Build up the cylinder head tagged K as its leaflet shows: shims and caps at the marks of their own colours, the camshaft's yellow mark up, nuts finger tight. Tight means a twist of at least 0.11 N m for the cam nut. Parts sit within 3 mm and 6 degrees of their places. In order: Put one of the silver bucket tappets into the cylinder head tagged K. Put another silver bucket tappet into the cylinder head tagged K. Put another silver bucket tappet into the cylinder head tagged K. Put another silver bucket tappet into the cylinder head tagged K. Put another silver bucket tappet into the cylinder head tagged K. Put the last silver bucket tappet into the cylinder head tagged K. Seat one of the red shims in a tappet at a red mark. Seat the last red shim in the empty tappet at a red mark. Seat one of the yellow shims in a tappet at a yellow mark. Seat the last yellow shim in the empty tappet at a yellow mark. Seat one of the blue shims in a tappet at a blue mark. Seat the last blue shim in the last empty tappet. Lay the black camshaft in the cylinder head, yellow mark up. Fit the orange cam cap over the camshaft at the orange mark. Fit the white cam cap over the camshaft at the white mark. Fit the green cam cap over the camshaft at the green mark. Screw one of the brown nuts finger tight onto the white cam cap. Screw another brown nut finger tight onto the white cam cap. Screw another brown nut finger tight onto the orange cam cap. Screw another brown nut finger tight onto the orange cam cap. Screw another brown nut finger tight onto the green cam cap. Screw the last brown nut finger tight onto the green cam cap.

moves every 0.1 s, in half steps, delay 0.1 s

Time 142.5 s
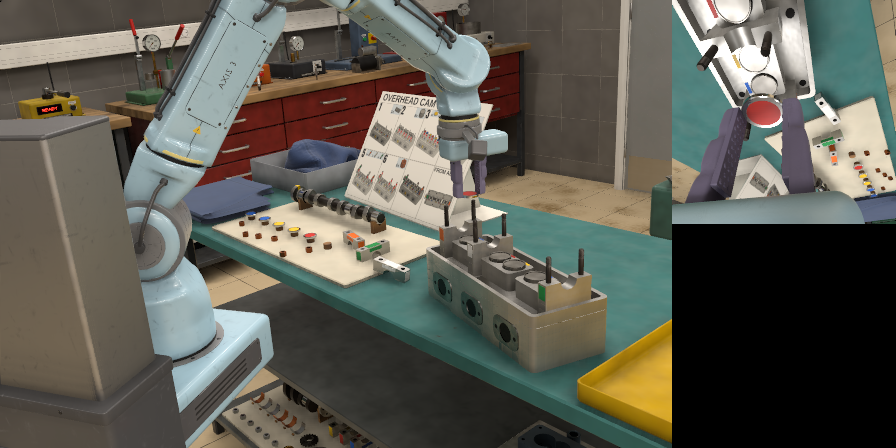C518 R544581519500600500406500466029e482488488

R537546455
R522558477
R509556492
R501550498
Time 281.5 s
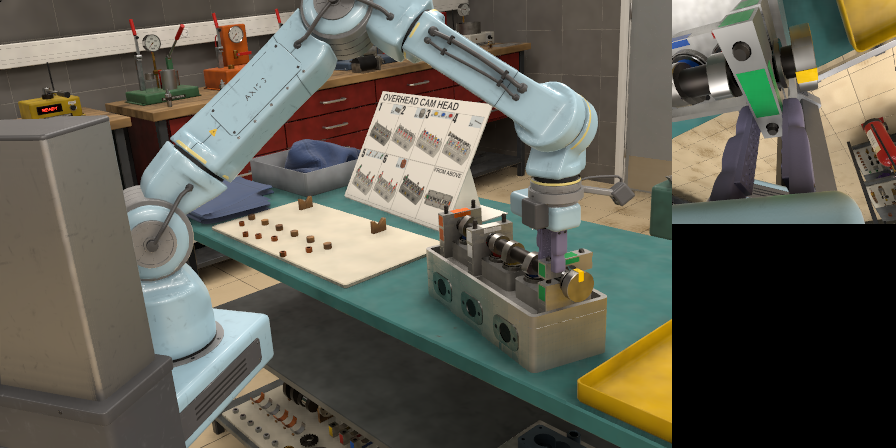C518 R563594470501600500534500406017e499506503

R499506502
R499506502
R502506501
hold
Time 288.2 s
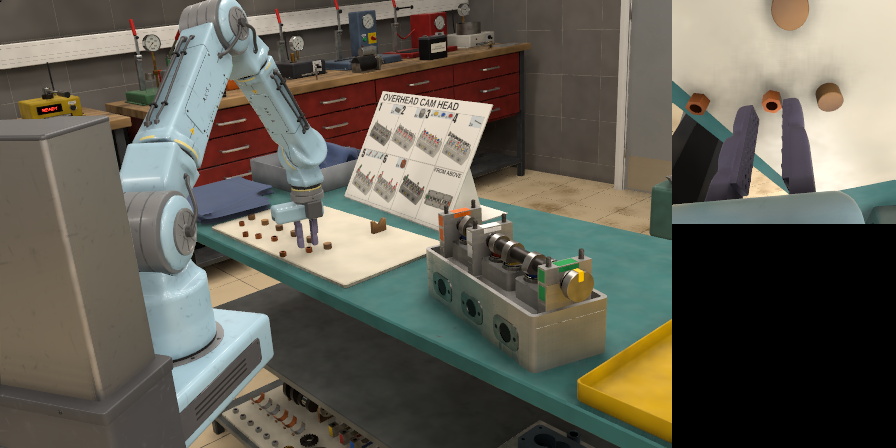C518 R473625600500600500592500539020e445509560

R498512499
R498508499
hold
hold
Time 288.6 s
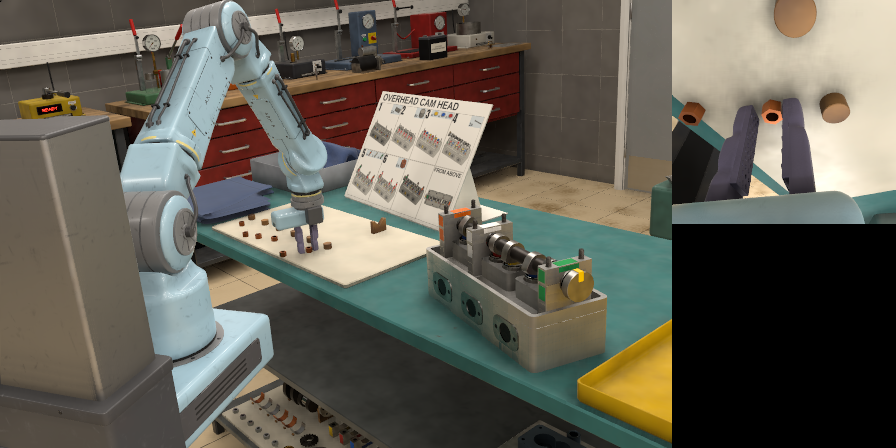C518 R472627600500600500592500539020e445510561

R499500502500500500480
hold
hold
hold
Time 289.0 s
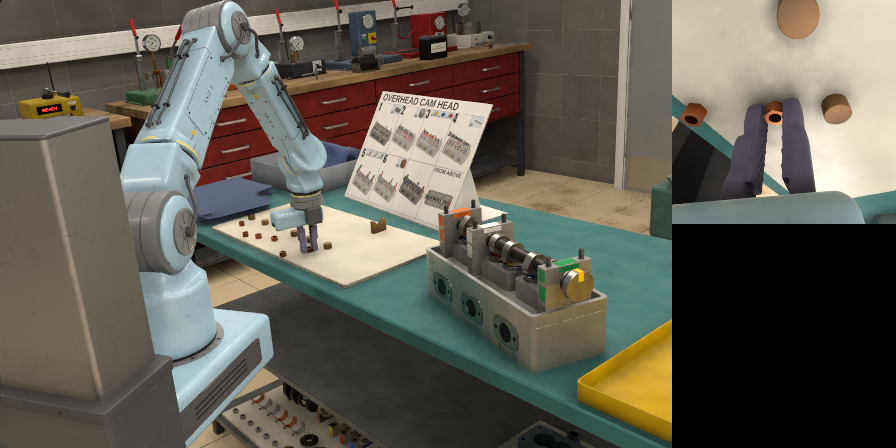C518 R472627600500600500592500539012e445510561

hold
hold
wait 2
R501490498
R501478498
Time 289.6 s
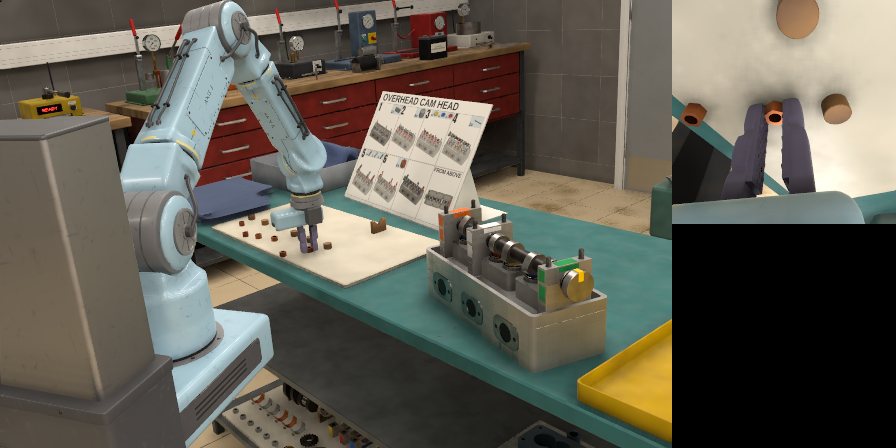C518 R472627600500600500592500539012e445510560

R501464498
R503452497
R514444486
R532440474
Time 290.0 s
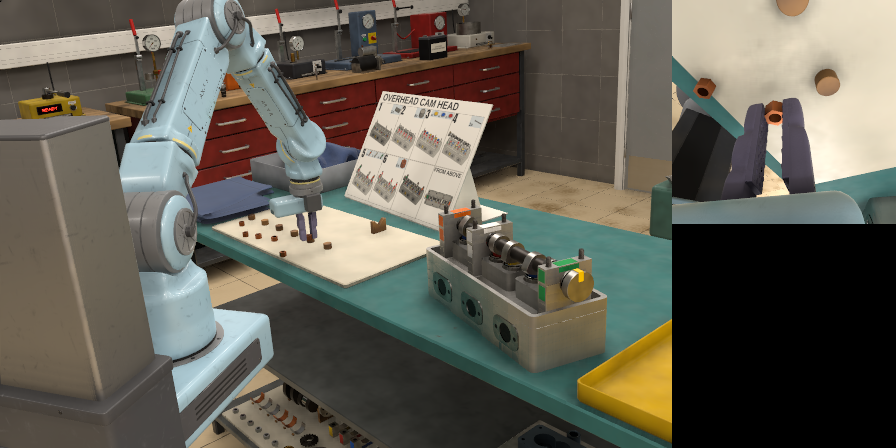C518 R474617598500600500592500539012e443504556

R547444461500502500500
R555446452
R560446446
R562446447
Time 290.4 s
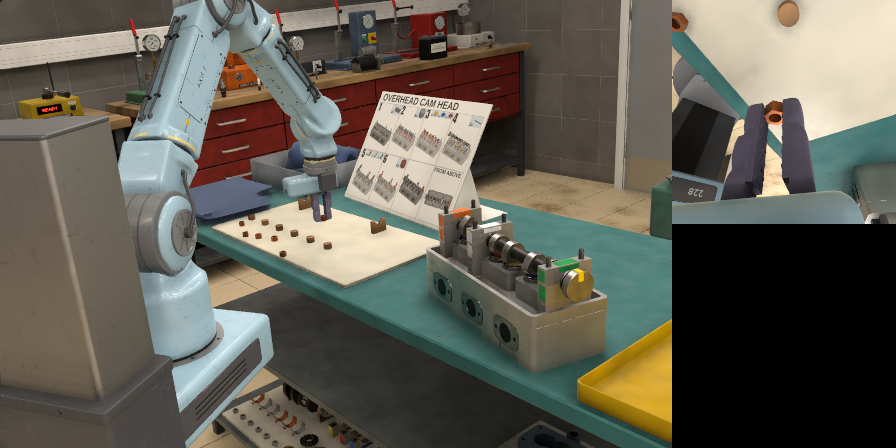C518 R485605589500600501592500538012e447496546

R563446449497502500500
R561450452
R562450450500502500500e525476454
R566452445
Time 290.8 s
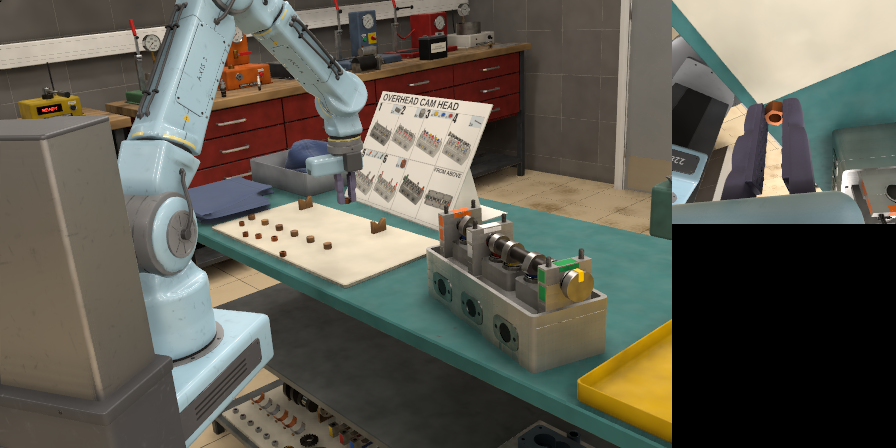C518 R498594578500600500593500537012e452490536

R566456443
R564464444
R567470444500502500500
R570476444
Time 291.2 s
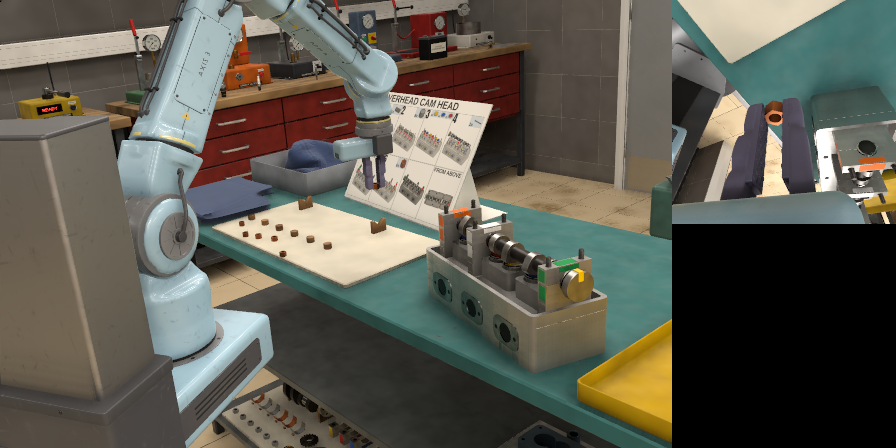C518 R513585565500600500593500537012e458487528

R571480442498502499500
R575482440
R575490440500502500500
R574496442
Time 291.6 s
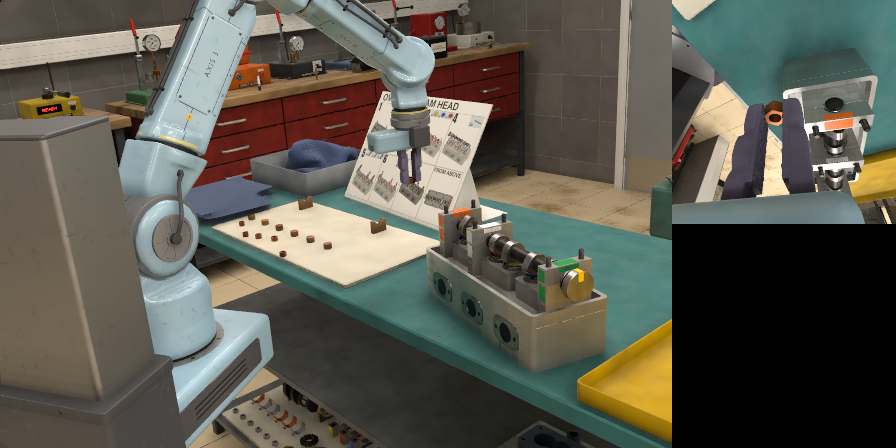C518 R529582552500600500593500536012e465488524

R575498440
R575498440
R574500439
R572502441500502500500
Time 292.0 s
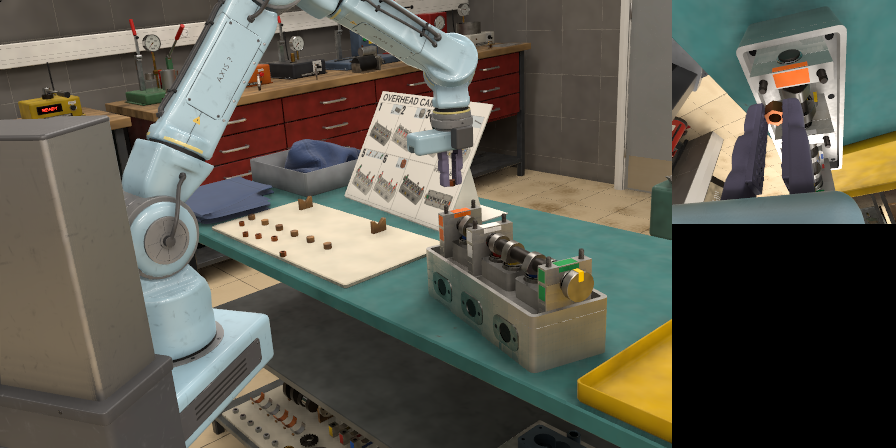C518 R545581539500600500594500535012e476492520

R564508441
R554514444
R538516451
R524520458
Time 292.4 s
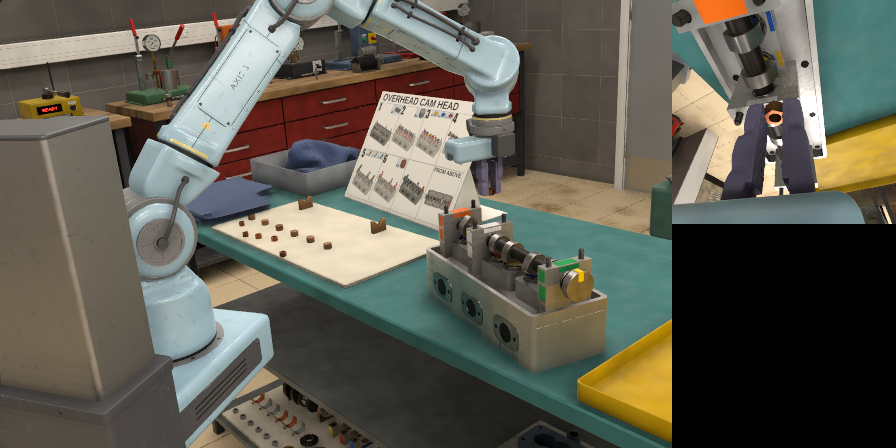C518 R557584527500600500594500535012e485497516

R515518469e518506481
R509514476
R505508488
hold
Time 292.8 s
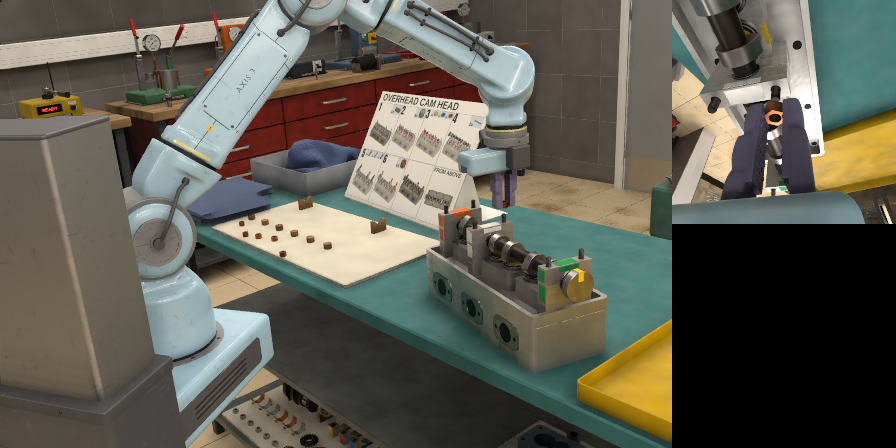C518 R559587522500600500594500535012e488498513

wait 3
R499502502
R497506500501500498500
R499508502
R500506500
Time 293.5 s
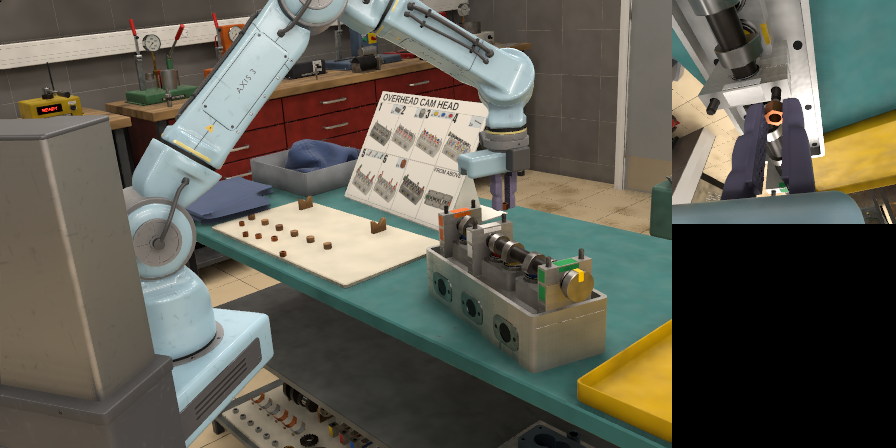C518 R559588522501600500594499535012e487498513

R500506500
hold
R500502500
R500502500
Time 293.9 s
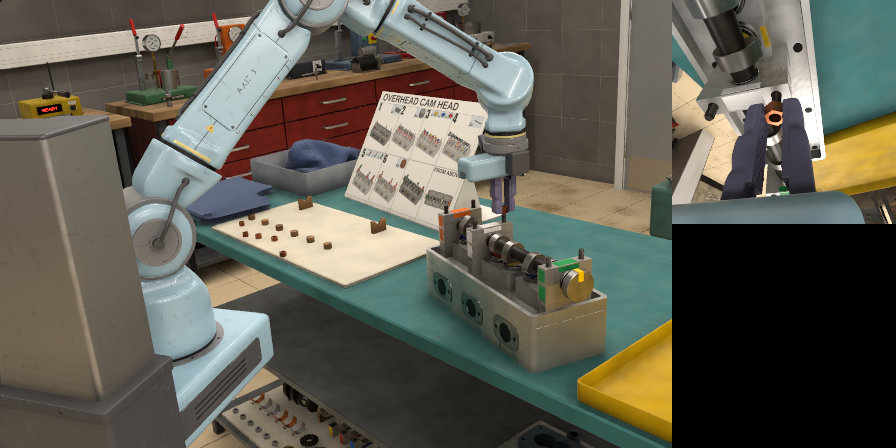C518 R559589522501600501594499534012e488498513

R500504500
hold
R500502500
R500502500
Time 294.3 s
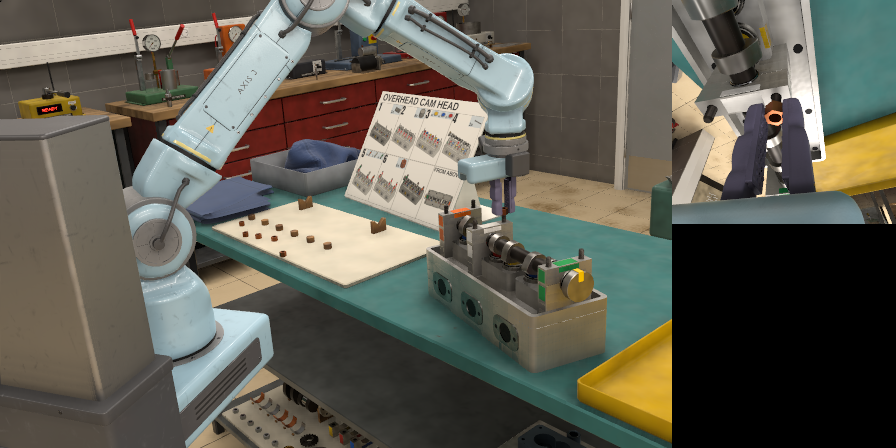C518 R559589522501600501594499534012e488499513

R500504500
R500504500
hold
R500502500
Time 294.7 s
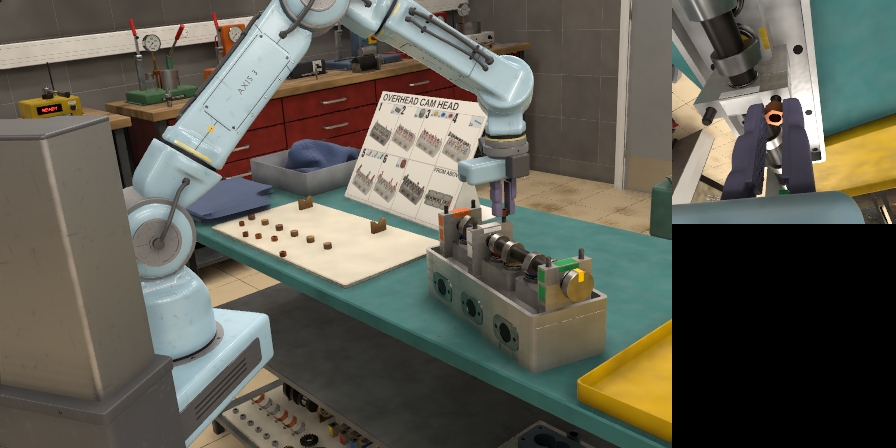C518 R559590522501600501594499535012e488499513

R500504500
R500504500
hold
hold
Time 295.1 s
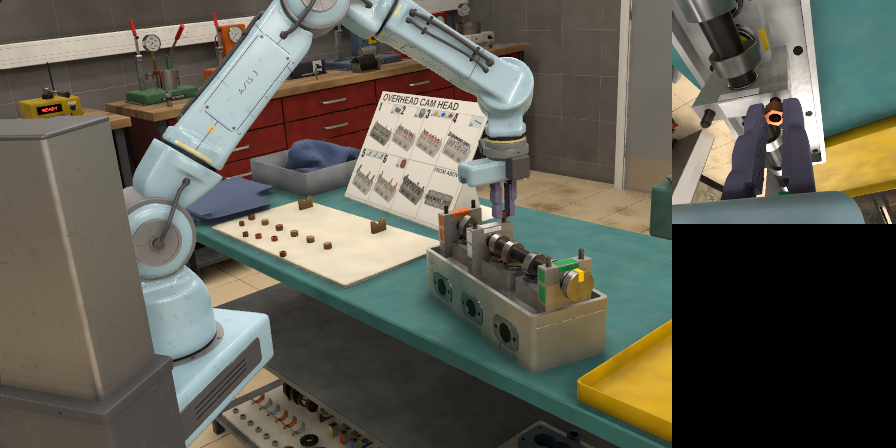C518 R559591522501600501594499535012e488499513

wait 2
R500502500
hold
R500504500
hold
R500502500
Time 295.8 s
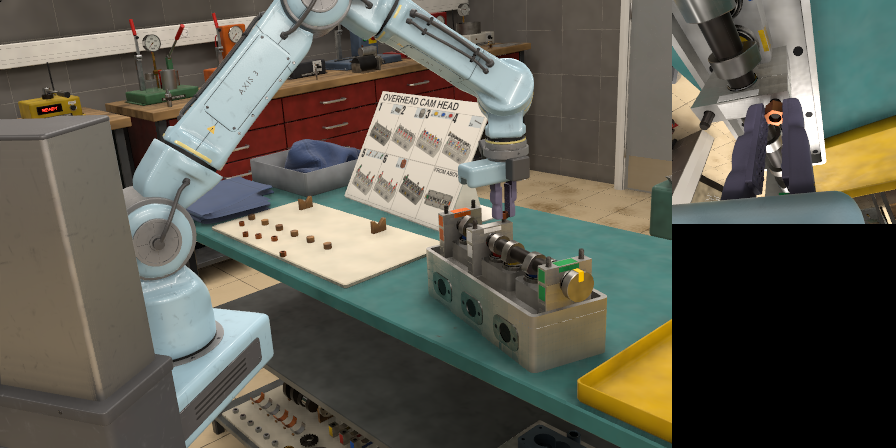C518 R559591522501600501594499535012e489499513

R500502500
hold
R500502500
hold
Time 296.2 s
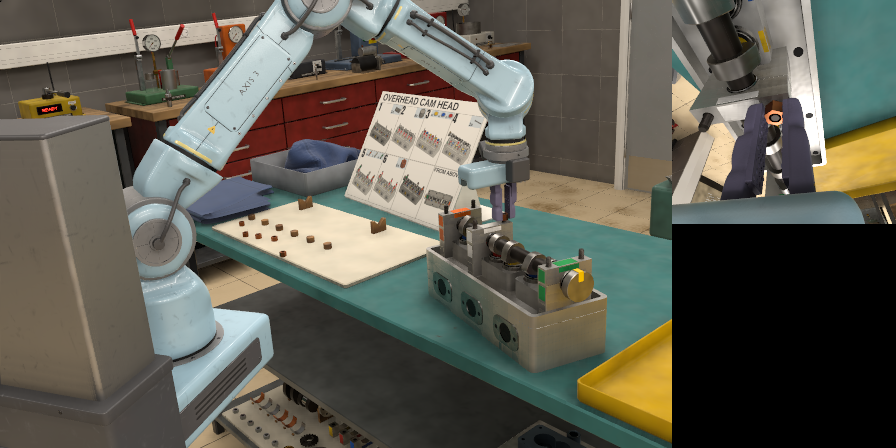C518 R559592522501600500594499535012e489500513

hold
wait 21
R500500500500508500500
R500500500500520500500
R500500500500528500500
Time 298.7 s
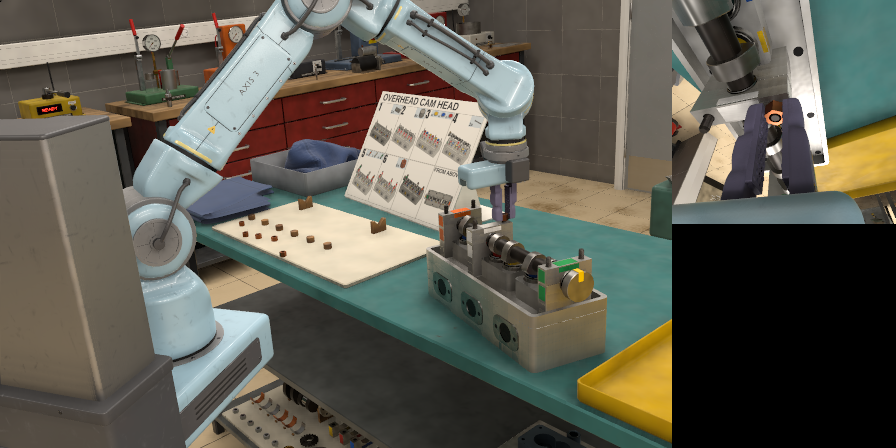C518 R559592522501600500596499528012e489500514

R499500502500530500500
R499500502500532500500
R499500502500530500500
R499500502500530500500
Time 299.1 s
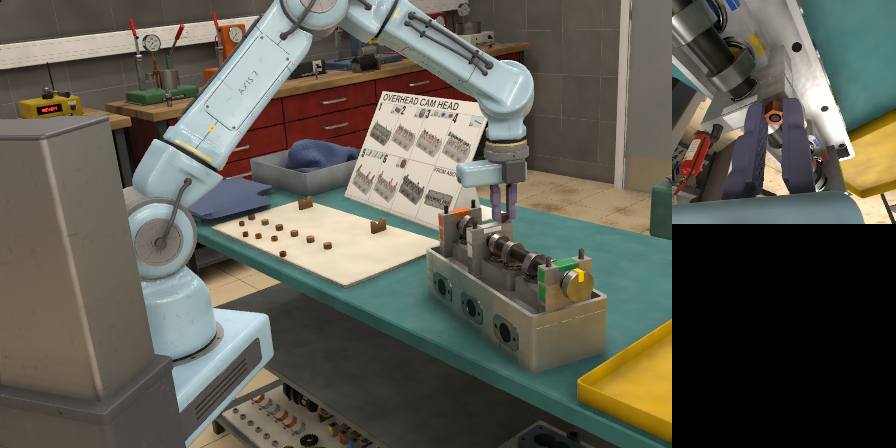C518 R559592522501600500600499505012e488500516

R499500502500532500500
R497500503500532500500
R499500502502530501500
R499500502502530501500
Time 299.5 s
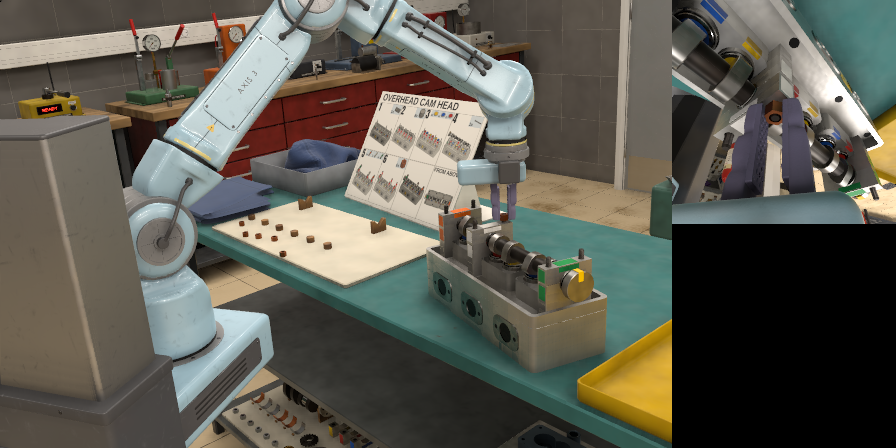C518 R559592521500600500598500482012e488501519

R499500502500532500500
R499500504500532500500
R499500502500530500500
R499502502500530500500
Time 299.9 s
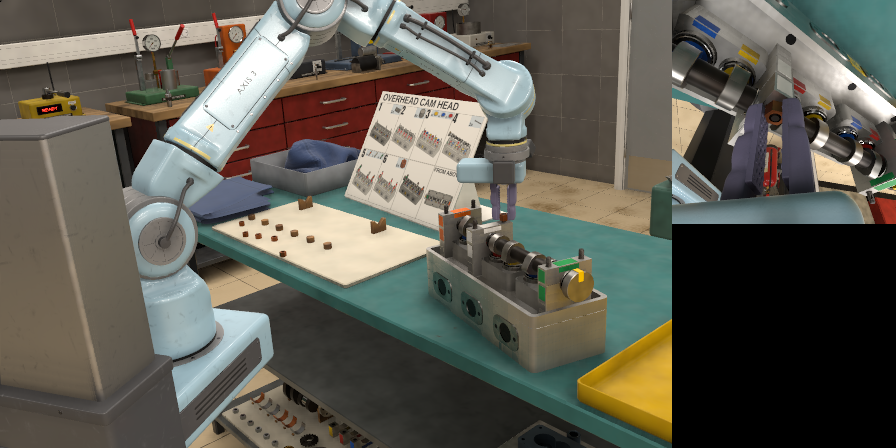C518 R559592521500600500592500460012e487502521

R499502502500532500500
R499502502501532498500
R499500502503530500500
R499500502502522501500
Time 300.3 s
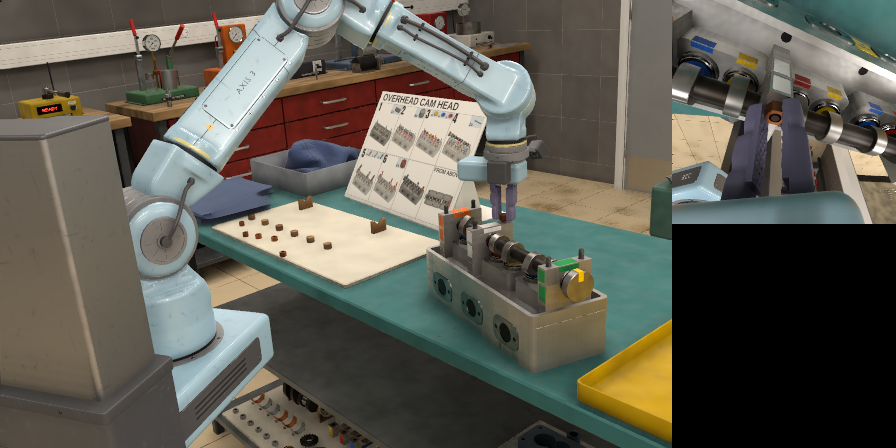C518 R559592521501600500580500440012e486503524

R499500502500510500500
hold
R500500503
hold
R499500502500518500500
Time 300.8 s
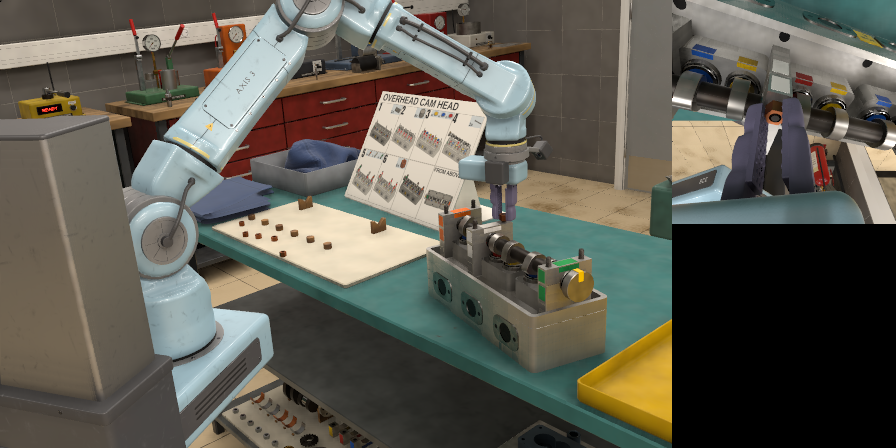C518 R559592521501600500577500436012e486503524

R497500500500546500500
R497500500500566500500
R497500500502572501500
R496500502502574501500
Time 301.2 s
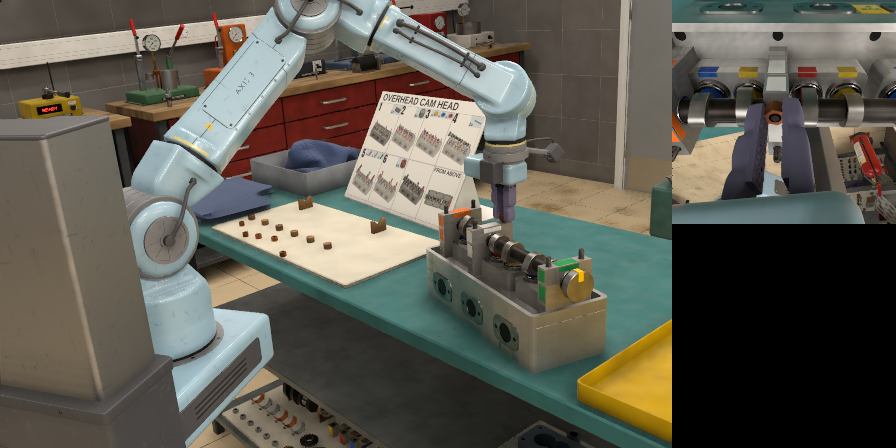C518 R558592520500600500543500410012e485505529

R496500502500576500500
R496500502500574500500
R496500502500574500500
R496500502500574500500
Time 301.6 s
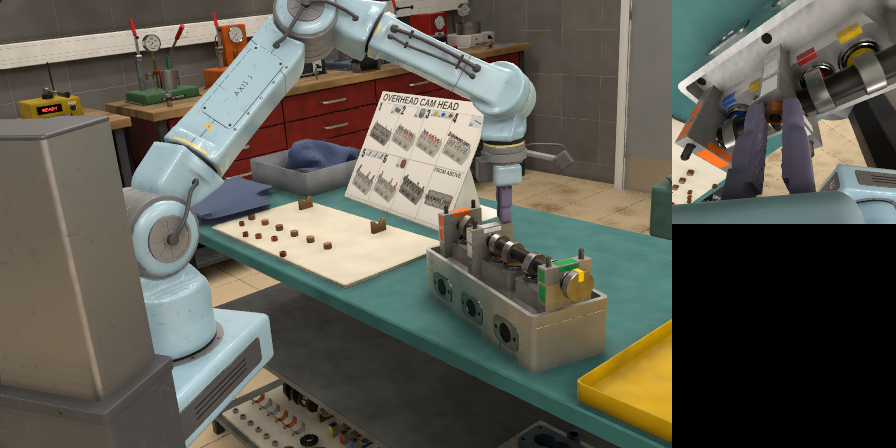C518 R558592520500600500488500401012e484509536

R497500503500570500500
R496500505500566500500
R496500505501564498500
R497500503500560500500
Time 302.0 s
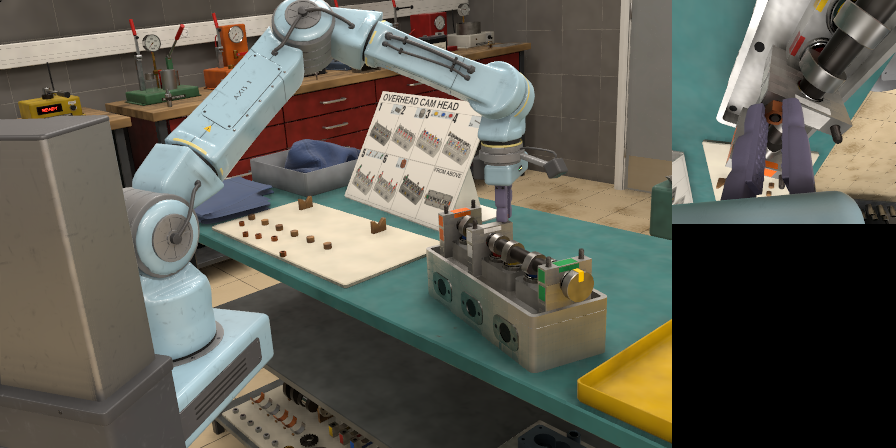C518 R557592520500600500441500420012e483514542

R497500503500546500500
R497500503500530500500
R499500502500522500500
R499500502500520500500
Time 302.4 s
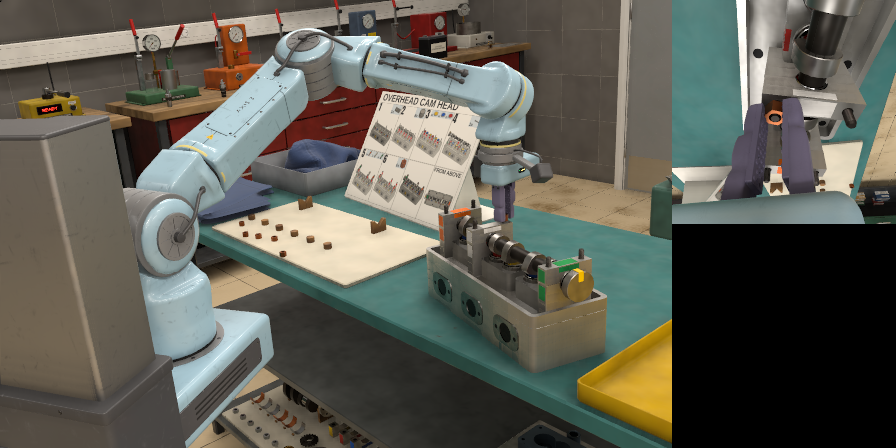C518 R557592521500600500421500438012e483528553

R499500502500520500500
R499500504500522500500
R499500504500522500500
R500500503500520500500
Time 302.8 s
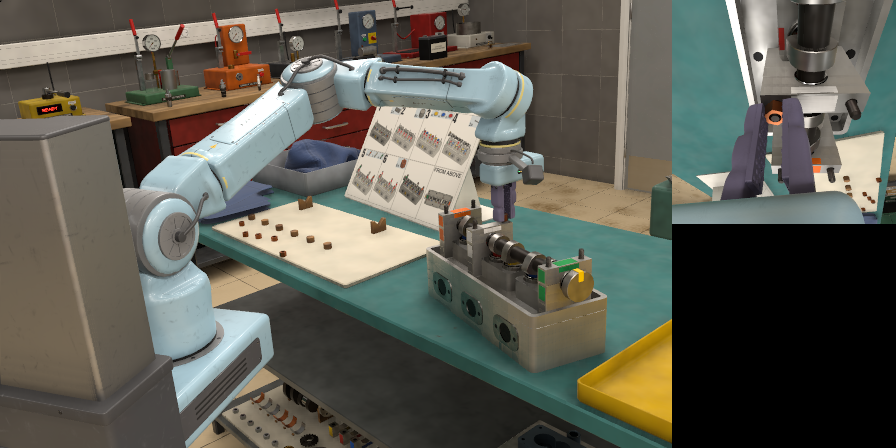C518 R556592521500600500412500452012e484541558

R497500503500520500500
R497500503500522500500
R497500503500516500500
hold
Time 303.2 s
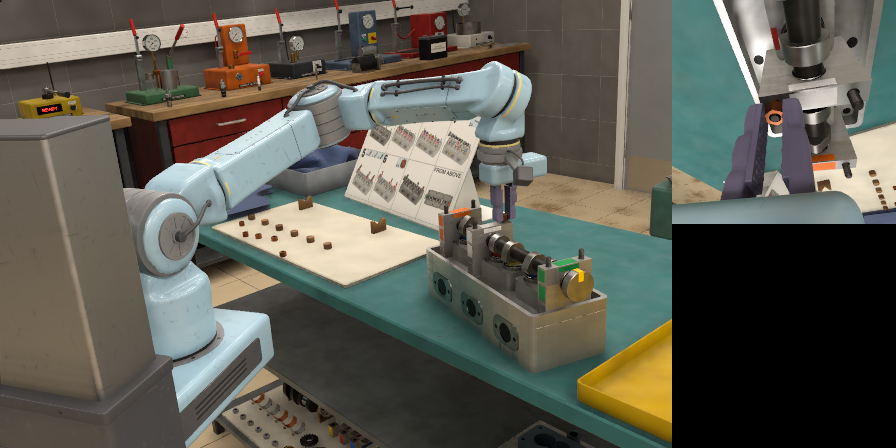C518 R556592521500600500406500465012e485551561

R499500502500502500500
hold
hold
R499500502500500500514e502506501
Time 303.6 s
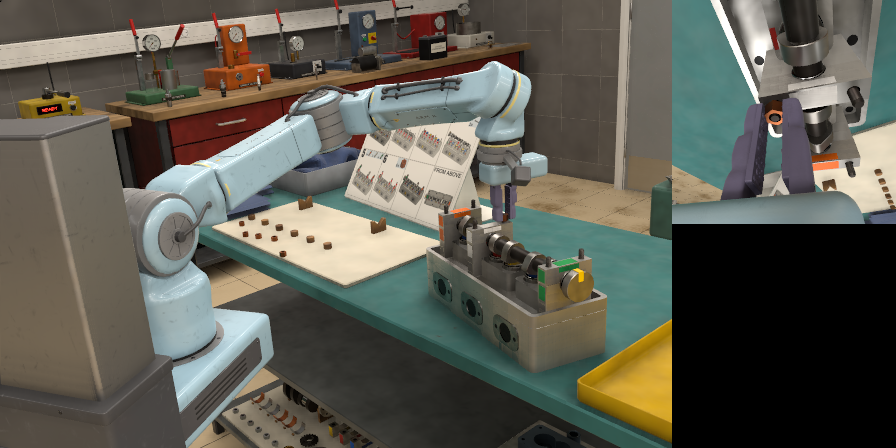C518 R556592521500600500406500466012e485552561

R499500502500500500509e502506501
R499500502e500502500
Re501500498
hold
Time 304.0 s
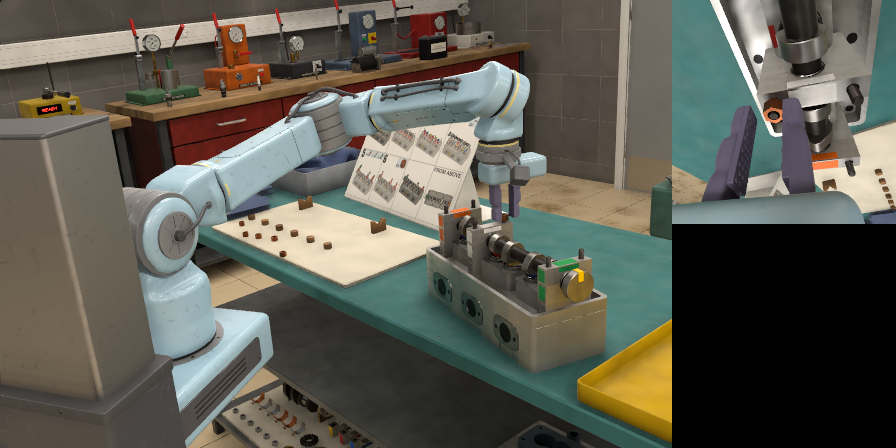C518 R556592522500600500406500466021e485553561

hold
hold
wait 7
R497500497
R493500496e500510503
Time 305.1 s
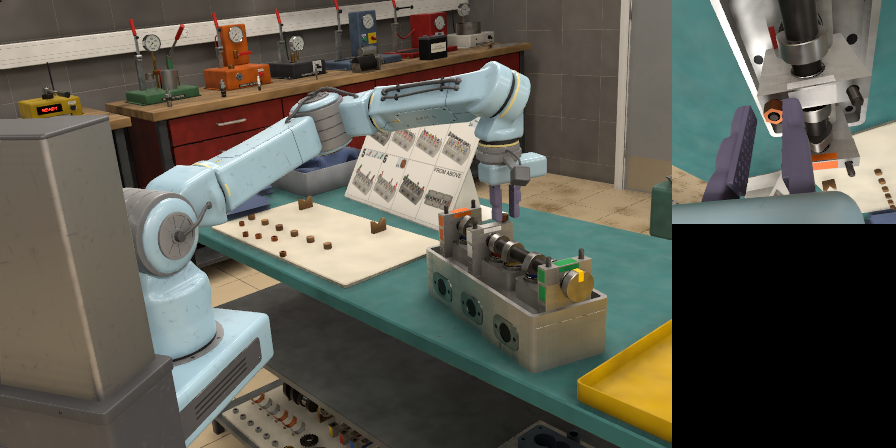C518 R556592521500600500406500466021e485553561

Re500510503
hold
hold
R501494498502488501500e503502497
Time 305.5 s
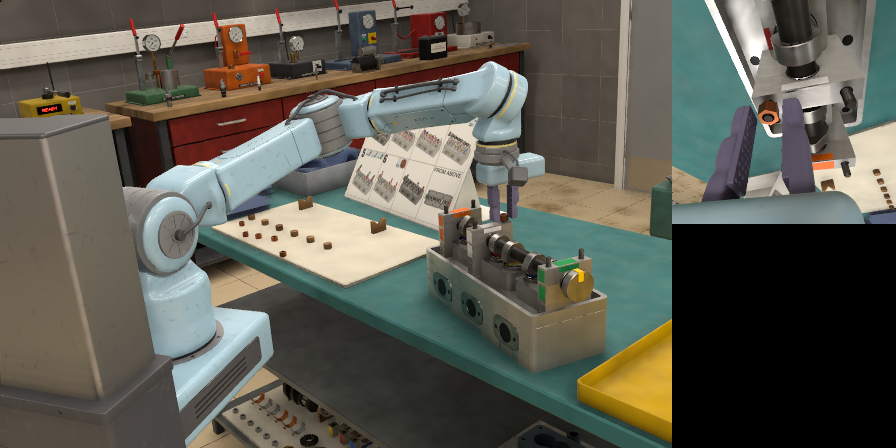C518 R555592521500600500406500466021e485554561

R501488498502474501500e504498495
R501486496500456500500e501482496
R503486497500440500500
R505488494500424500500
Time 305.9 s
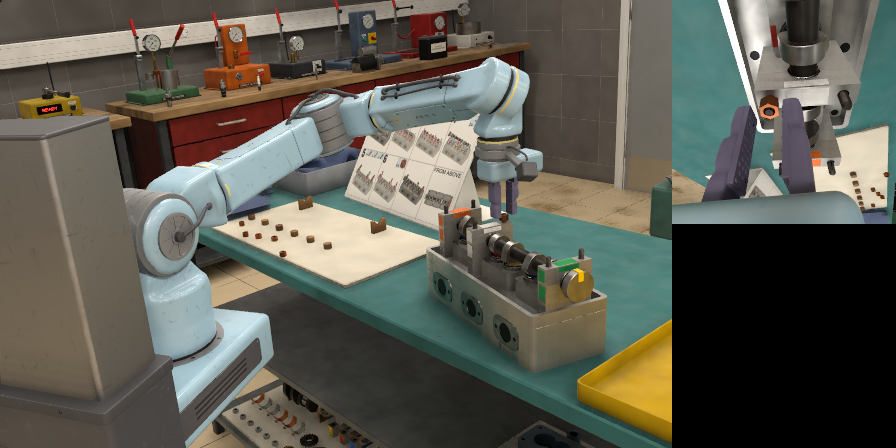C518 R555589520500600500417500444021e486551560

R508492494500408500500e493434484
R508496496500400500500
R508498496501392498500
R508498499501388498500
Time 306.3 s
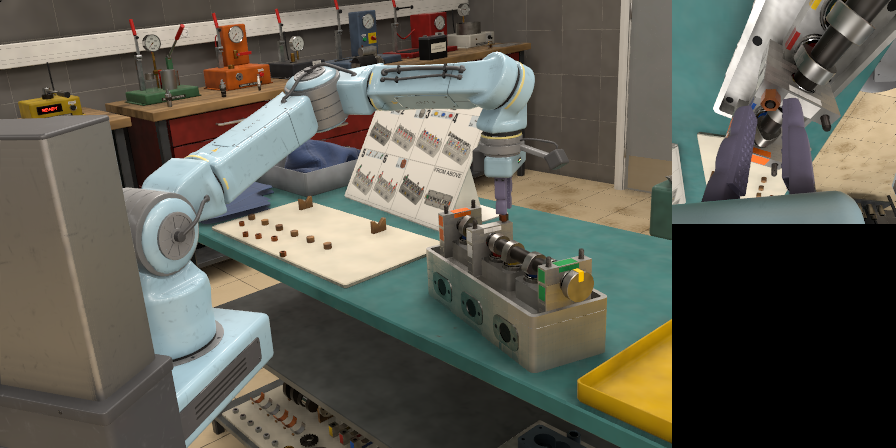C518 R557588519500600500473500404021e485537556

R510498500500386500500
R510500503500388500500
R510500503500386500500
R508498506500386500500e500456469
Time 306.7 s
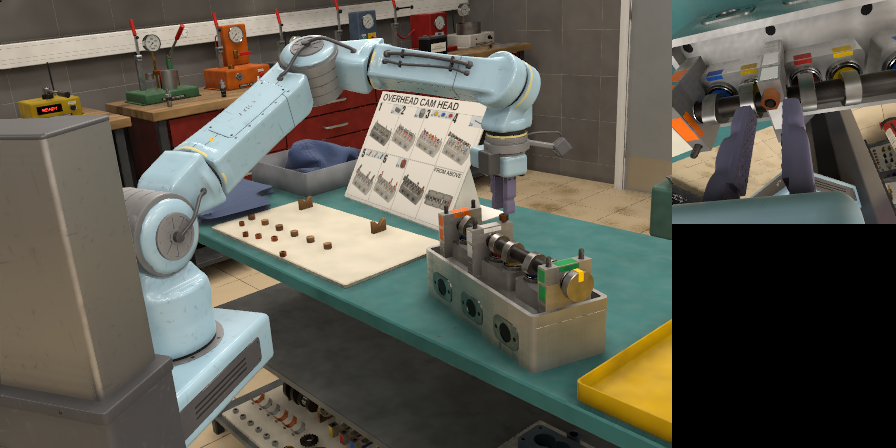C518 R559588519500600500555501416021e484524549

R506498508501386498500
R504500511501386498500
R502500510500386500500
R500500510500388500500
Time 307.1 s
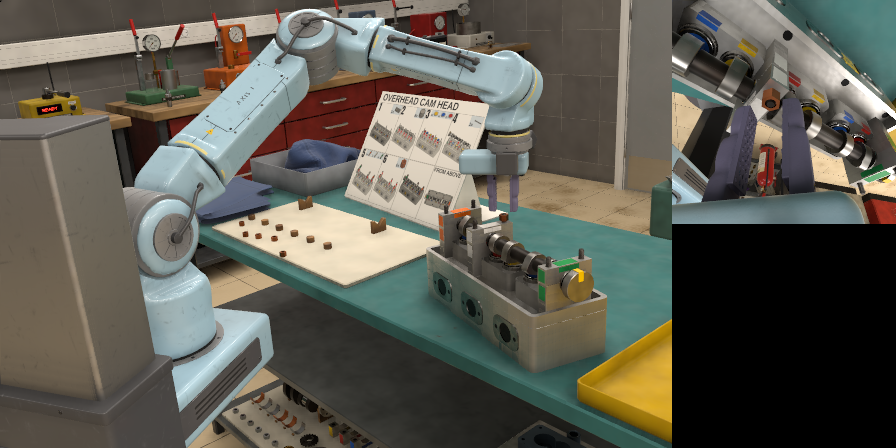C518 R560588521500600501599500487021e484515541

R498500509500388500500
R495498509498388499500e498468467
R495500509498386499500e497470466
R492502506500388500500e499470463
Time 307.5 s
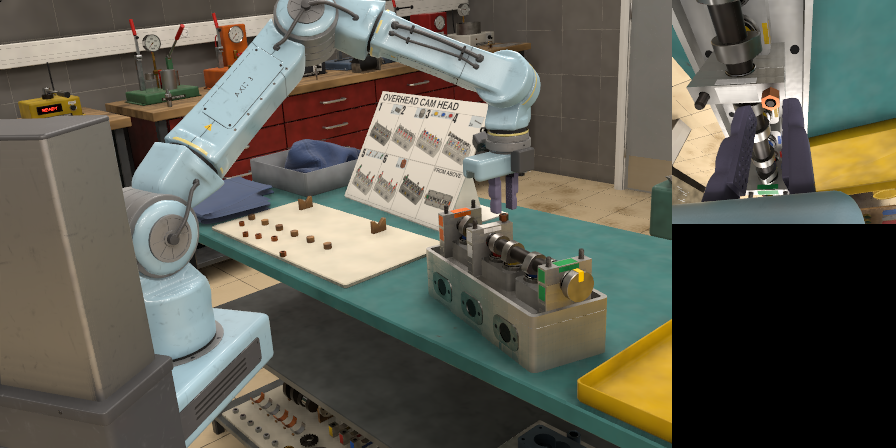C518 R560588523500600500574500567021e484507533

R492500504500388500500e499470460
R490498502500386500500e499472460
R489498501500386500500
R488500498500386500500
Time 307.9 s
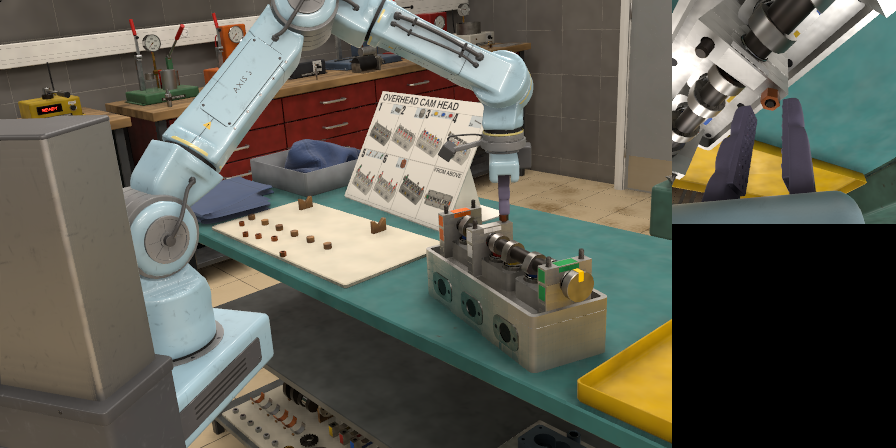C518 R558588524500600500500500600021e484501524

R490500497500386500500
R491500495501388498500
R492500494501388498500
R495498491500386500500
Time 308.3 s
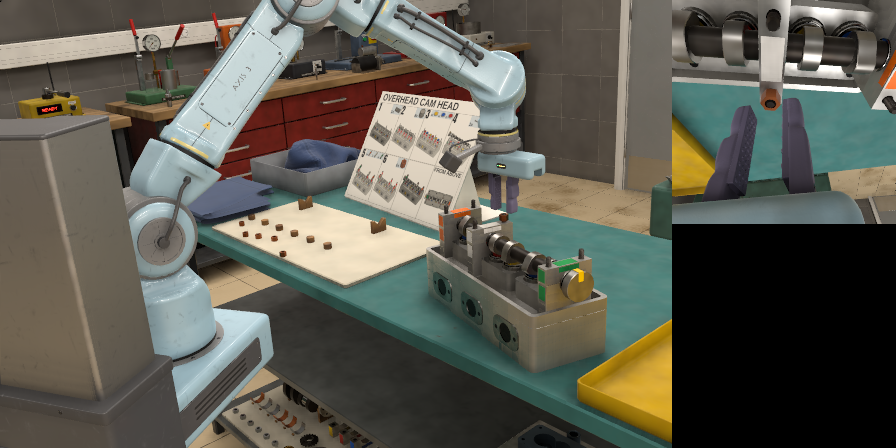C518 R556588523500600501424499565021e485497514

R498498490500388500500
R499500492501392498500
R499500492501398498500
R502500491500400500500e507498472
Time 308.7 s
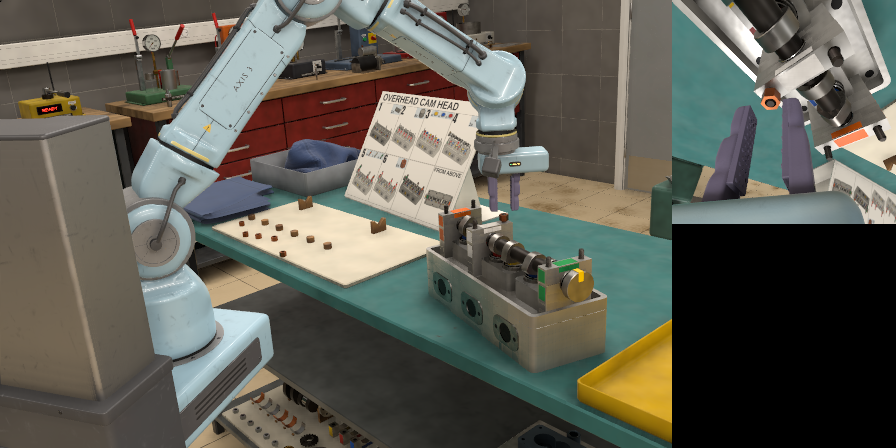C518 R555588521500600501401500487021e487495505

R504500493500406500500
R505502494500412500500
R505500494501422498500
R504500495501434498500
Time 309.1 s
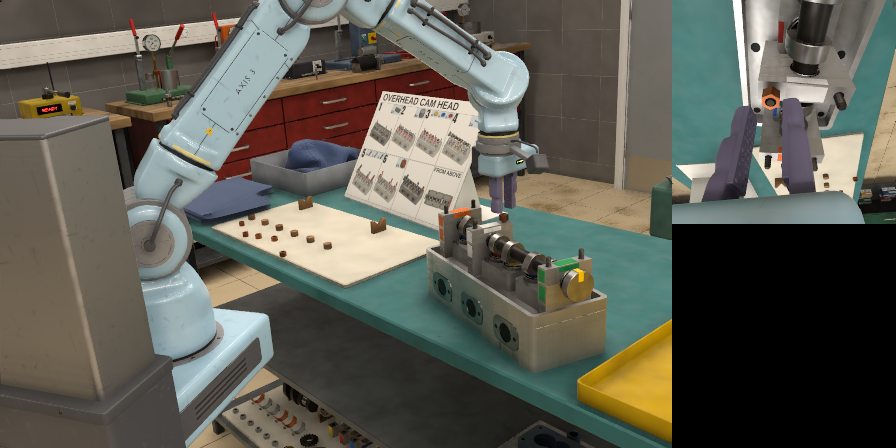C518 R556588520500600500431500427021e489495500

R503502497500442500500
R504502498500450500500
R506502499500458500500
R504502498500466500500
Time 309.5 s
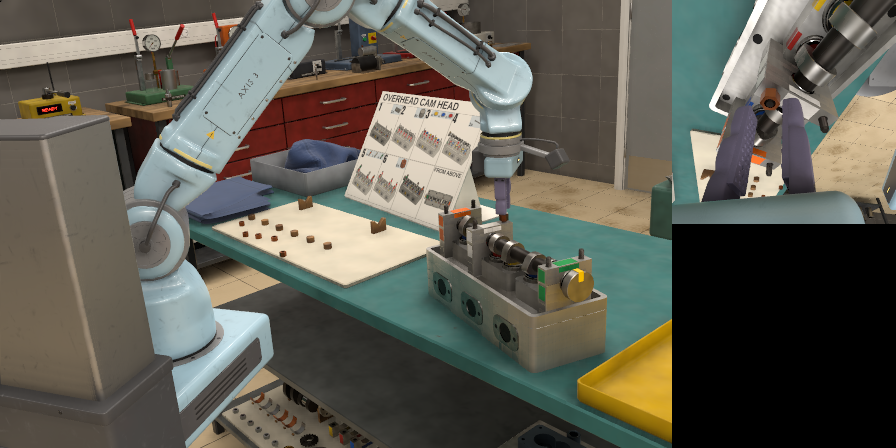C518 R557588519500600501467501406021e490496496

R501504498500474500500
R501502498500486500500
hold
hold
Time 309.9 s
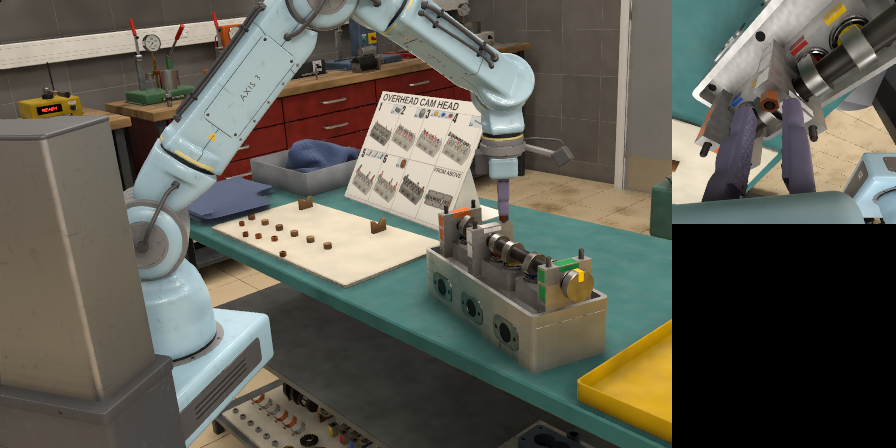C518 R557589519500600500483500401021e491496495

hold
R499502502e503502490
R499504502e506504487
R500508500e506504489
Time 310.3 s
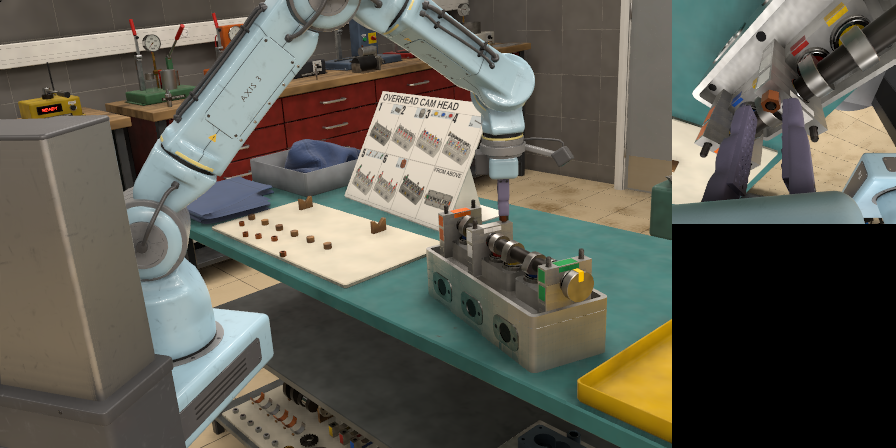C518 R557589519500600500483500402021e492496493

R500510503498500499500e507504495
R500510503
R500508503
R502506504
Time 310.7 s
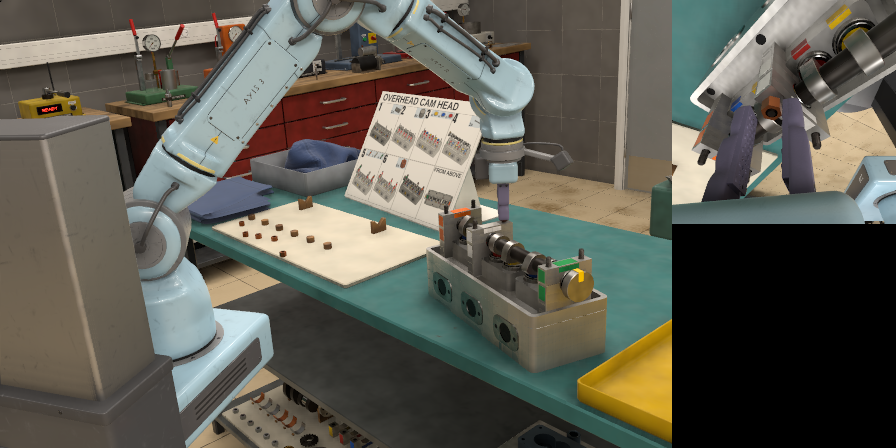C518 R557591520500600500483500402021e493497493

R500506503
hold
R500502500
hold
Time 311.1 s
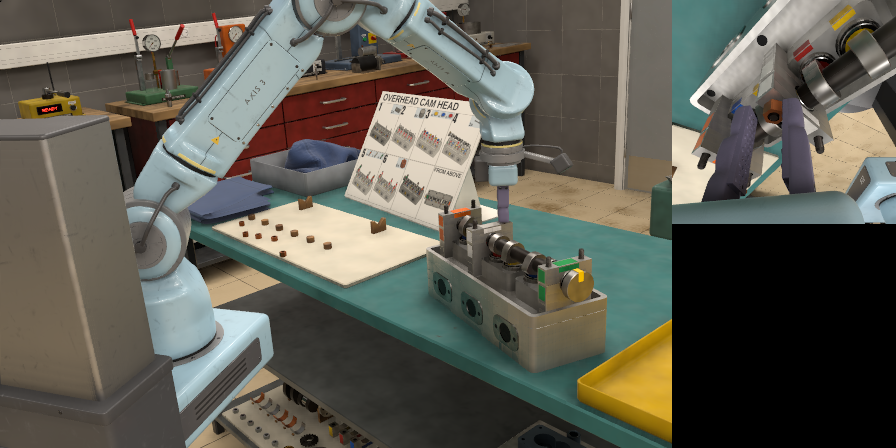C518 R557592520500600500483500402021e493498493

hold
R500500500500500500479
hold
hold
hold
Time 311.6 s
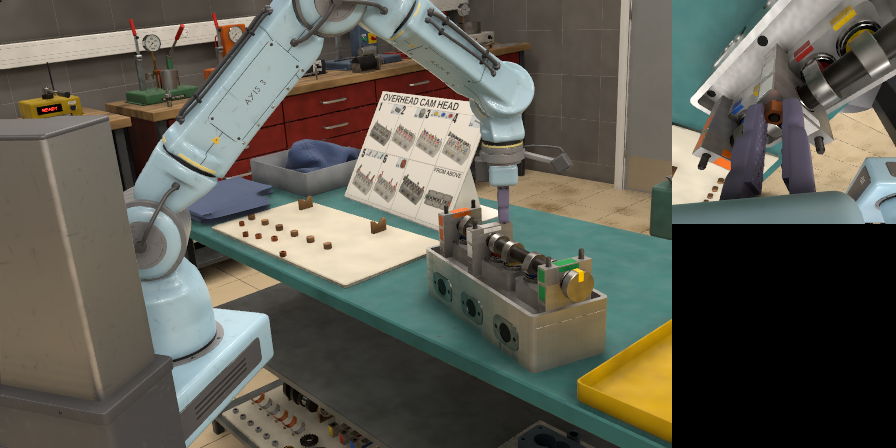C518 R557592520500600500483500402012e493498493

hold
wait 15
R500500500500506500500
R500500500500520500500
R500500500500528500500
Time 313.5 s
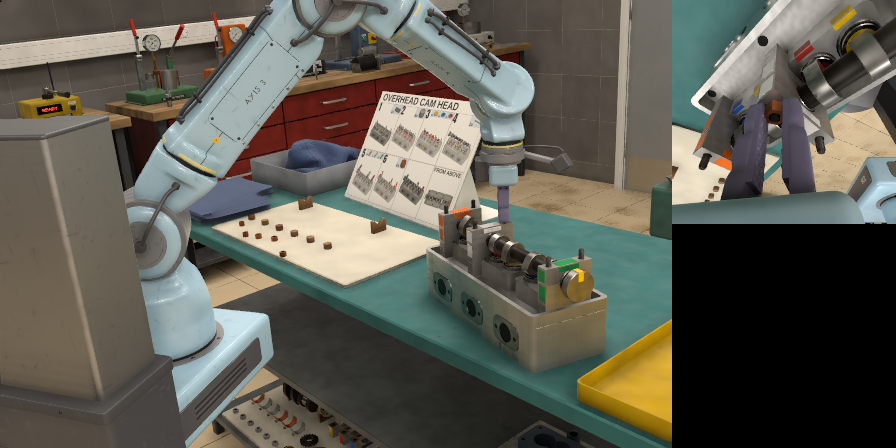C518 R557592520500600500479500402012e493498494

R501500498500530500500
R500500500500530500500
R500500500500532500500
R501500498500532500500
